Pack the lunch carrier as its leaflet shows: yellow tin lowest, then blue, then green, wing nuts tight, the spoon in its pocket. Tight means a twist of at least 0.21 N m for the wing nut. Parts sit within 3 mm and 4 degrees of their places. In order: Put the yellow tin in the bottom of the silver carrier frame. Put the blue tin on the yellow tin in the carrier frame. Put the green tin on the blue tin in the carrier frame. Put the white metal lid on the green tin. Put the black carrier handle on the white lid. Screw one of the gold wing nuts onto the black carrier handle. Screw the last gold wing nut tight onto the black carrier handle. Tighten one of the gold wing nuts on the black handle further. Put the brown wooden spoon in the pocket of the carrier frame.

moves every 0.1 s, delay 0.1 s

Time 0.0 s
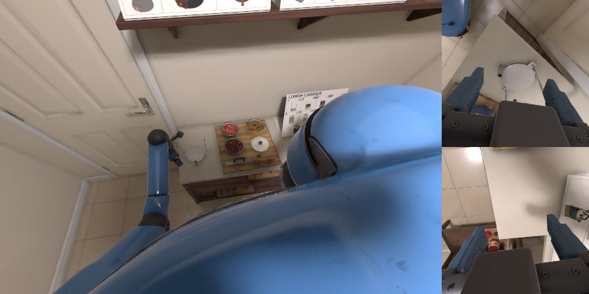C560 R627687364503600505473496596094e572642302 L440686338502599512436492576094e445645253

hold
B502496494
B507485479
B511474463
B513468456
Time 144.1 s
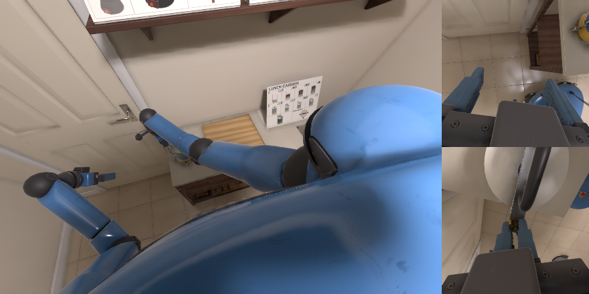C560 R422688360500600500561500421012e485620312 L367668306499590543600500502094e425648235

R502500501500520500500
R502500501499520500500
R502500501499520500500
R502500501500519499500
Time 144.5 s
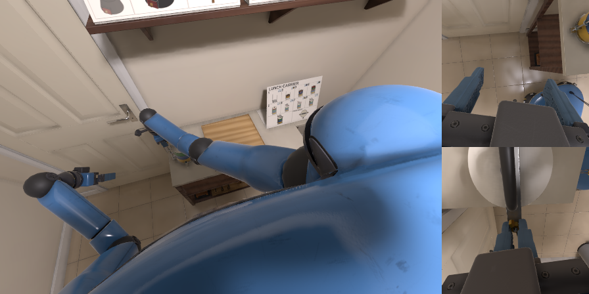C560 R421688360500600500535500406012e485619312 L367668306499590543600500502094e424648235

R502499501500512499500
hold
hold
R502499500500501500515
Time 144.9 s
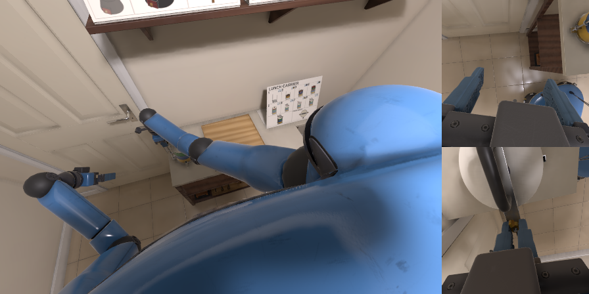C560 R421688360500600500526500403013e485619312 L367668306499590543600500502094e424648235

R502499500500501500513
hold
hold
R501500500
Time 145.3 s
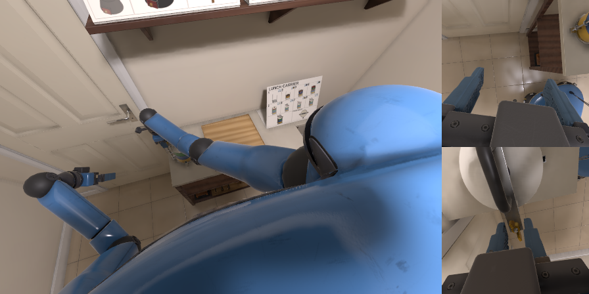C560 R422688360500600500525500403026e485620312 L367668306499590543600500502094e424648235

hold
hold
hold
hold
hold
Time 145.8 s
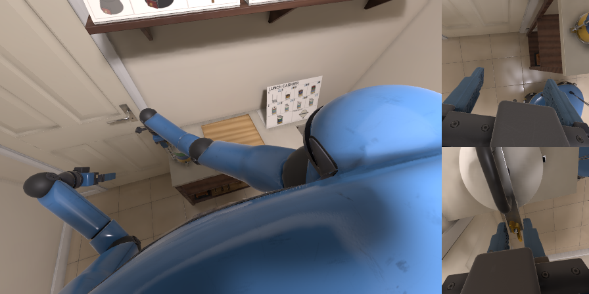C560 R422688360500600500525500403026e485620312 L367668306499590543600500502094e424648235

R501494500
R501488500500499500505
R503481500500498500500
R507476501500496499500
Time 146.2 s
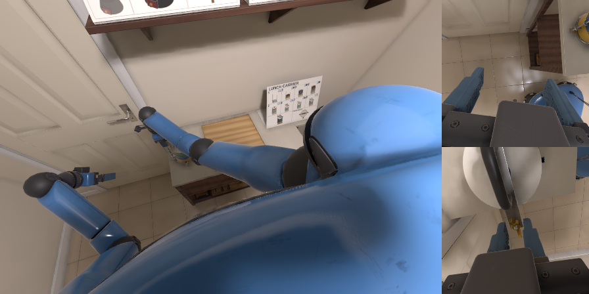C560 R422684360500600500526500403026e486621312 L367668306499590543600500502094e424648235

R516473505500494500500
R525475508500491500500
R533484510501488501500
R537492512503487502500
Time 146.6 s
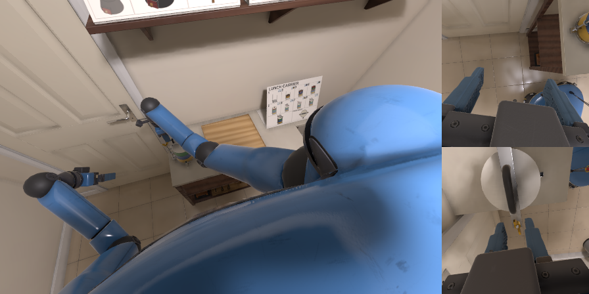C560 R432674363499600501539502408031e493627311 L367668306499590543600500502094e424648235

R542498514504486502500
R544501514503486501500
R539504513503487501500
R532507511502488501500
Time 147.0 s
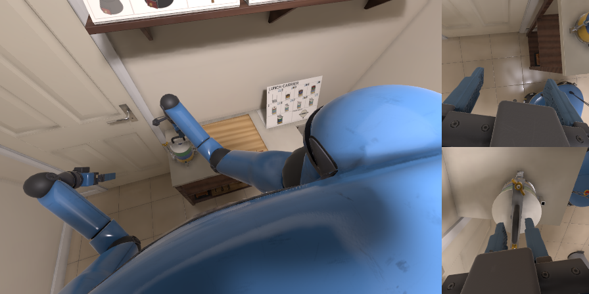C560 R450674369495600506557508418031e505636309 L367668306499590543600500502094e424648235

R523514507499489498500
R516519505496491495500
R509517503495495495500
R504511501497497497500
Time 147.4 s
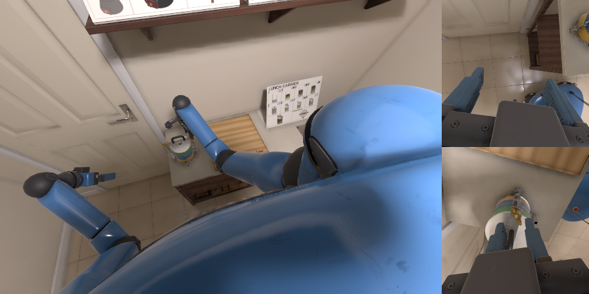C560 R457681372499600501567501426031e508636310 L367668306499590543600500502094e424648235

R501505500
R501501500
hold
hold
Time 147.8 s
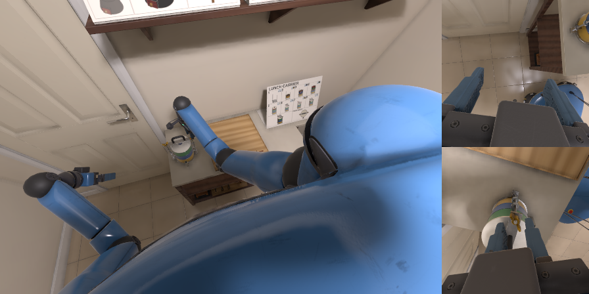C560 R458682372500600500568500427031e508636311 L367668306499590543600500502094e424648235

R500503500499499500500
R500507500499498500500
R500510500
R500511499
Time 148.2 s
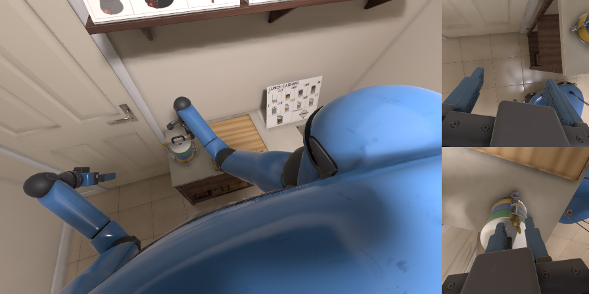C560 R458685372500600499569499428031e508636311 L367668306499590543600500502094e424648235

R500509499
R500507499
R500504500
hold
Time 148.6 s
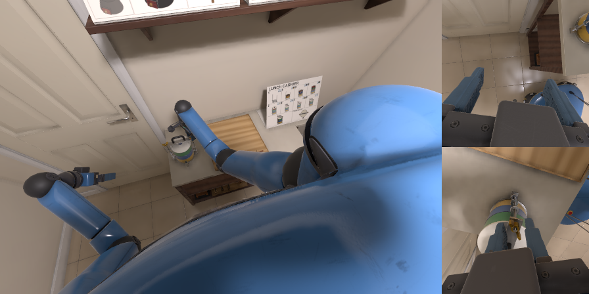C560 R458688372500600499569500428031e508636310 L367668306499590543600500502094e424648235

hold
R500499500500500500470
hold
hold
hold
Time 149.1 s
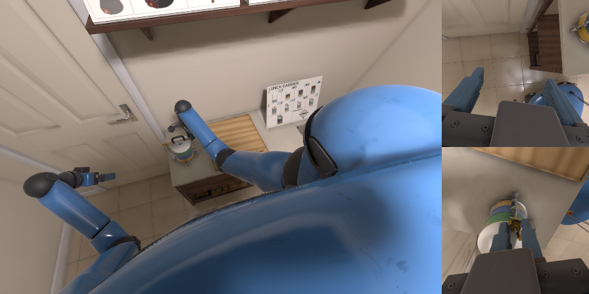C560 R458688372500600499569500428013e508636310 L367668306499590543600500502094e424648235

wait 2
R501500500500501500500
R501500500500509500500
R501500500500518500500
R500500500500522500500
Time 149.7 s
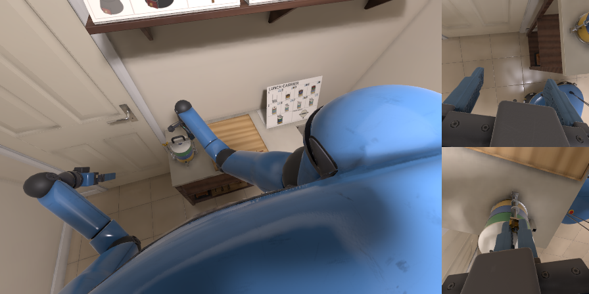C560 R458688372500600499563500422012e508636310 L367668306499590543600500502094e424648235

R500500500500523500500
R500500500500523500500
R500500500500523500500
R501500500500523500500
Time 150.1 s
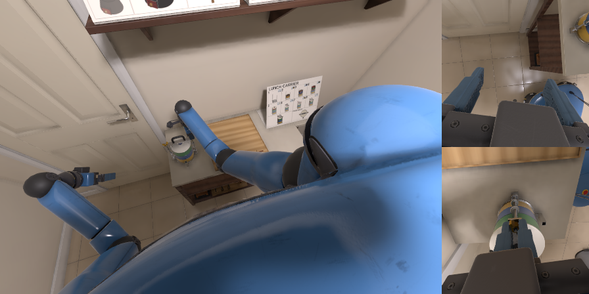C560 R458688372500600500534500406012e508637310 L367668306499590543600500502094e424648235

R501500500500522500500
R501500500500514499500
hold
hold
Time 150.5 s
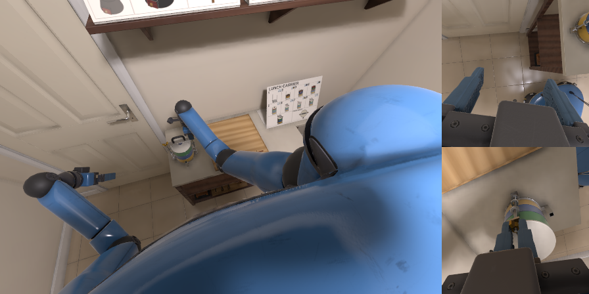C560 R458688372500600500510500401012e508637310 L367668306499590543600500502094e424648235

R500500500500501500515
R500500500500501500514
hold
hold
hold
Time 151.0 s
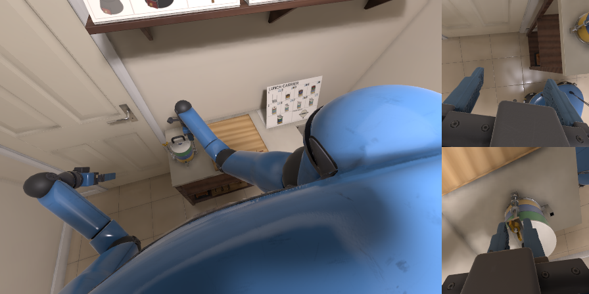C560 R458688372500600500510500400026e508636310 L367668306499590543600500502094e424648235

hold
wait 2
R501493499
R502487499500499500505
R507486499501494499500
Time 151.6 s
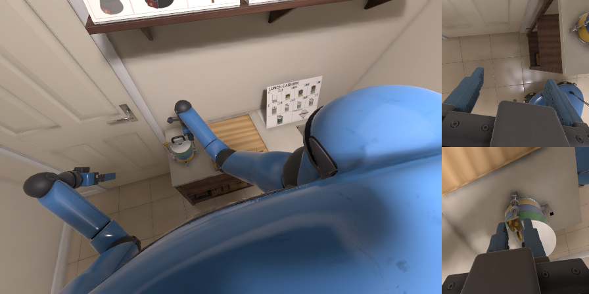C560 R458686372500600500510500400026e508637310 L367668306499590543600500502094e424648235

R514487499503488498500
R525490498505478497500
R535495497507468495497
R539498496508464494500
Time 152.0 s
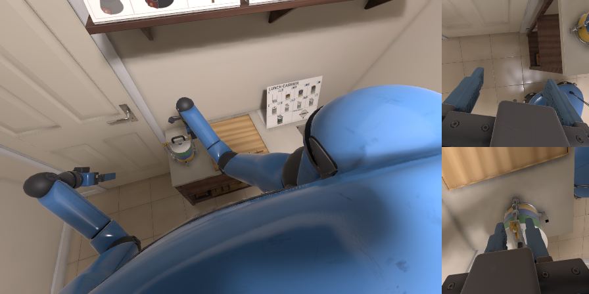C560 R466681371502600506535505406031e514641305 L367668306499590543600500502094e424648235

R540499497508464494500
R539501497505465492500
R538503496502465489500
R538505497501465486500
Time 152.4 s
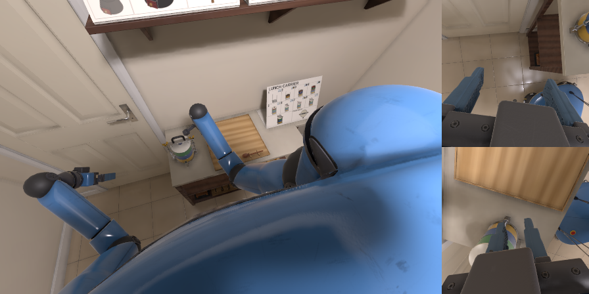C560 R483681370506598518579506439029e524648296 L367668306499590543600500502094e424648235

R539507497500465485500
R538510497499466485500
R537512497499466485500
R535514497495466484500
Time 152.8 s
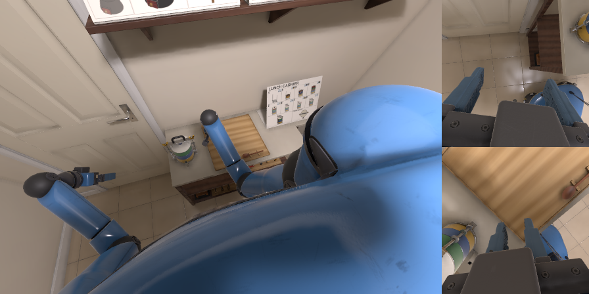C560 R500685369516596524598487487029e531651287 L367668306499590543600500502094e424648235

R533516497491467483500
R531518497490468483500
R530520497489469484500
R530521497489469484500
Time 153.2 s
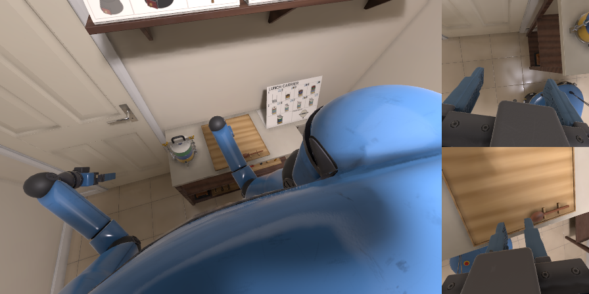C560 R516694367529593522583464543029e535652284 L367668306499590543600500502094e424648235

R531520498489468484500
R531520497487468484500
R530520497486469485500
R529521497484470486500
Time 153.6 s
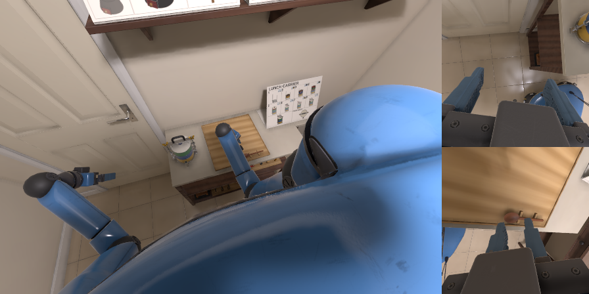C560 R528701366539589522548460578029e537653280 L367668306499590543600500502094e424648235

R529521497482470487500
R529520498482470487500
R528520498482471487500
R525518498484474488500
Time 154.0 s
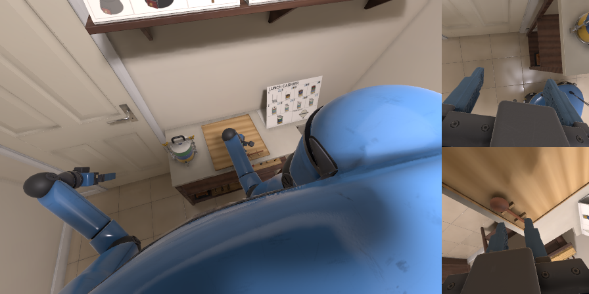C560 R541711365548586518501479598029e538653279 L367668306499590543600500502094e424648235

R521515498486478490500
R515510499491484493500
R509505500495491496500
R504502499498496498500
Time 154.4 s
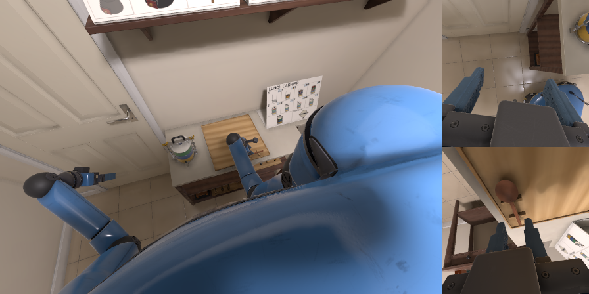C560 R549717365554582517471499596029e539653279 L367668306499590543600500502094e424648235

hold
hold
hold
R502504501
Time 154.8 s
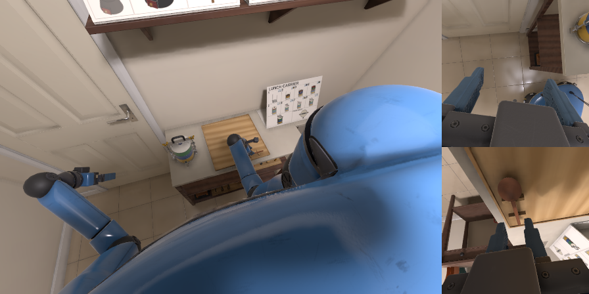C560 R550717365554582518469500595029e539653279 L367668306499590543600500502094e424648235

R505509502
R508515504
R510518505
R508516503
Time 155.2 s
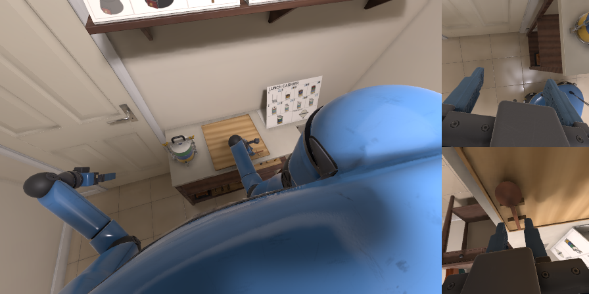C560 R553723366555582518469500595029e539653281 L367668306499590543600500502094e424648235

R504512501
R501509500
R501506500
R500503500
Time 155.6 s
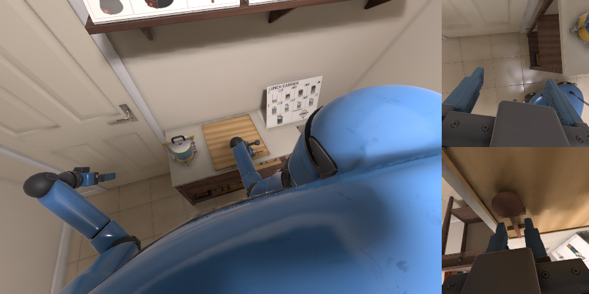C560 R554728367555582518469500595029e539652283 L367668306499590543600500502094e424648235

R500501500
hold
R500500500500501500472
hold
R500500500
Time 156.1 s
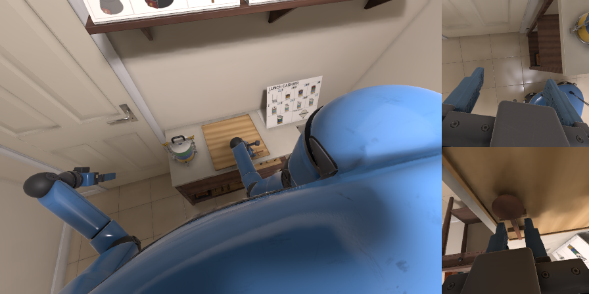C560 R554728367555582518470500595029e539652283 L367668306499590543600500502094e424648235

hold
hold
hold
hold
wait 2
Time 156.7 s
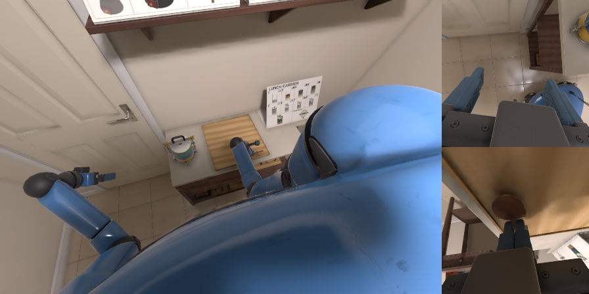C560 R554728367555582517470500595006e539652284 L367668306499590543600500502094e424648235

hold
hold
R500501500
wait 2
R500494500
R498487500500500501500
R491480498501502503500
R483477496503505506500
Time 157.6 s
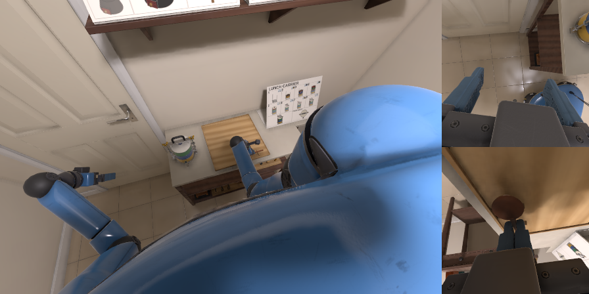C560 R552723366553583517471499596006e539653281 L367668305499590543600500502094e424648235

R472479493506509511500
R463483492508513516500
R457485491509515519500
R454485490510515520500
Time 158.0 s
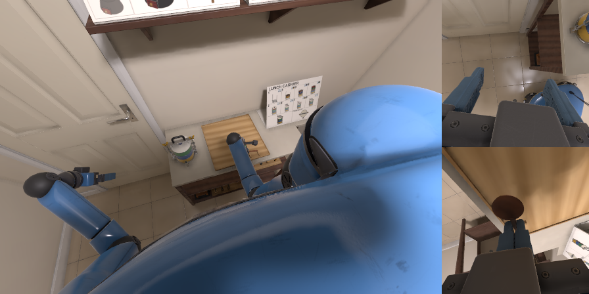C560 R537715363537591519490483598006e540653276 L367668306499590543600500502094e424648235

R452484490510515520500
R452484491510516520500
R452485491510516520500
R453486491510516521500
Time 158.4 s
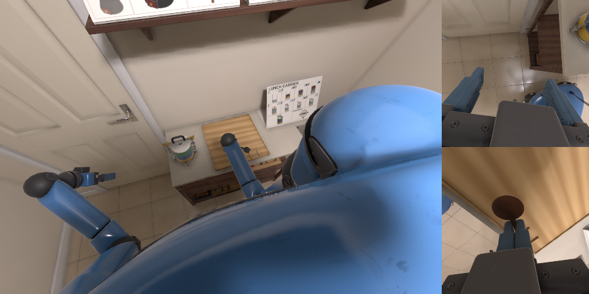C560 R516708359515595528520469593006e541653270 L367668306499590543600500502094e424648235

R453488492510515521500
R453489492510515520500
R451490491510516520500
R450491491510515521500
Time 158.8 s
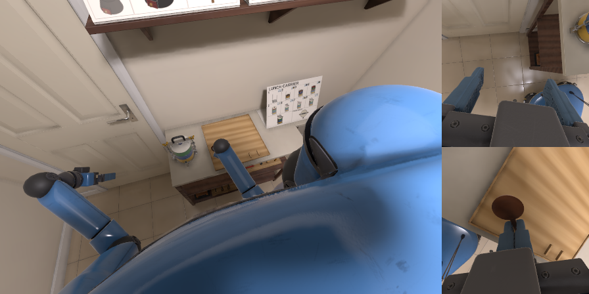C560 R496703355495591541550467580006e544653266 L367668306499590543600500502094e424648235

R449492491510515521500
R449493491510515520500
R449494491510515520500
R450496492510515521500
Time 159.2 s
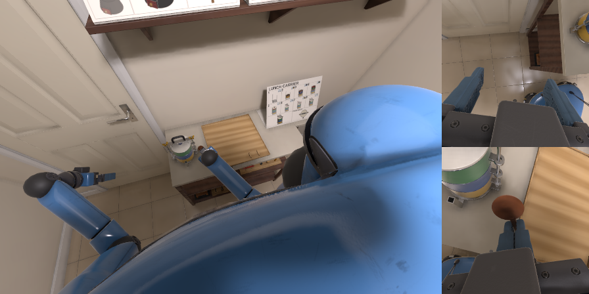C560 R474700351481580557576475561006e546653266 L367668306499590543600500502094e424648235

R450497492510516521500
R452497491510515520500
R458497492509513518500
R466498493507510515500
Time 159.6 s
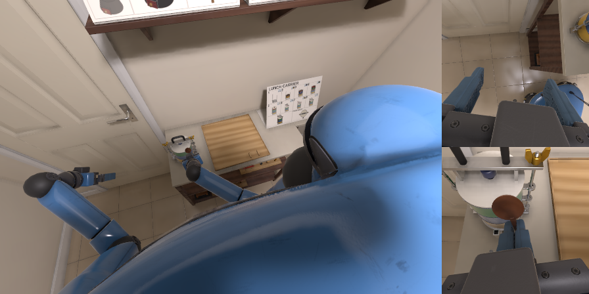C560 R454698347474564573592492539006e540653270 L367668306499590543600500502094e424648235

R477498495505507510500
R486498497503504505500
R494499499501502502500
hold
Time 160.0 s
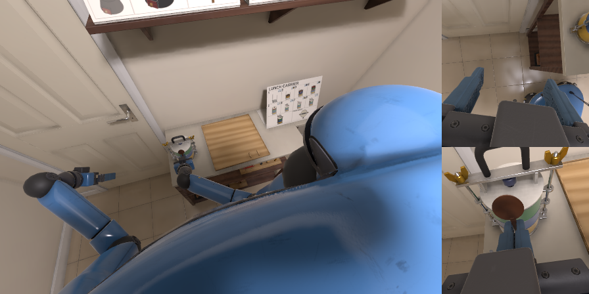C560 R446698346474557578595500532006e536653272 L367668306499590543600500502094e424648235

hold
R500502500500500501500
R500504500
R500505501
R501506501
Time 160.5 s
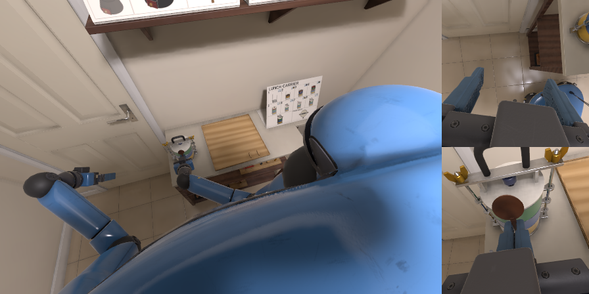C560 R446699346474557578595501532006e536653272 L367668306499590543600500502094e424648235

R501507500
R500508500
R500511500
R500514500
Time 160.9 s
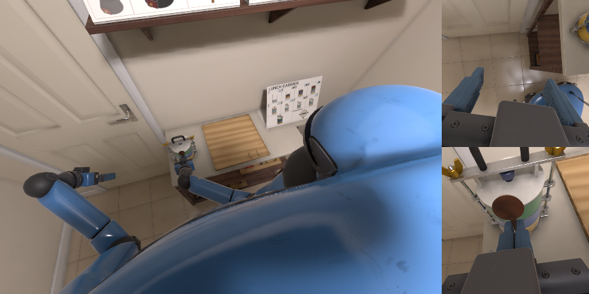C560 R446703346474557578595501532006e535653272 L367668306499590543600500502094e424648235

R500518500
R500520500
R500517500
R500512499
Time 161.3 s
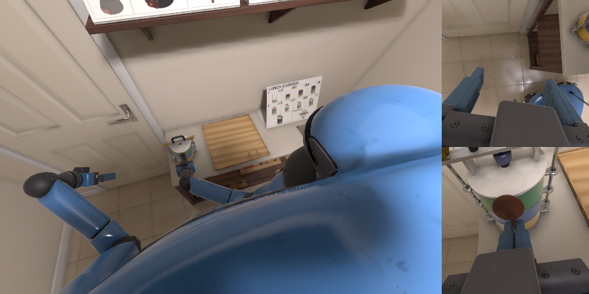C560 R446711346474557578595501532006e533653273 L367668306499590543600500502094e424648235

R500509499
R500506500500500500520
R500503500
hold
